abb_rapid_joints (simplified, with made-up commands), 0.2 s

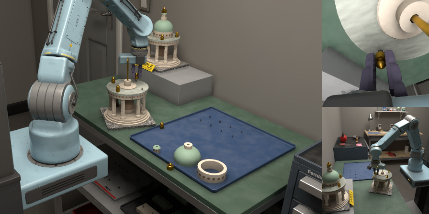R joints -42 35 -29 103 9 55 107, 529 190 167, 0 1 -100, -87 50 0, 14. Torso joints 529. Camera -429 -1001 729, 61 67 -42, 75 -66 5
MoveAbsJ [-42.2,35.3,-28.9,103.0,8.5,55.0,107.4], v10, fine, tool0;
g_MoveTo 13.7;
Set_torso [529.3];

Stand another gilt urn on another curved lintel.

MoveAbsJ [-42.1,35.8,-28.7,103.3,9.1,54.2,107.3], v30, fine, tool0;
g_MoveTo 0.4;
